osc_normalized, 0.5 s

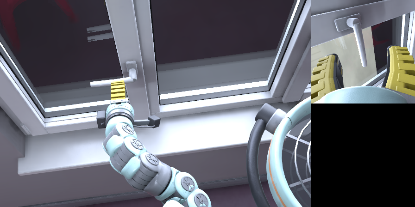R 640 -268 1260, 58 -60 -55, -38 40 -83, 63. Camera 212 46 2299, 30 -31 -90, -79 -62 -5

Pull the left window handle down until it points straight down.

[0.000, -0.002, -0.115, 0.000, 0.000, 0.000, -0.42]
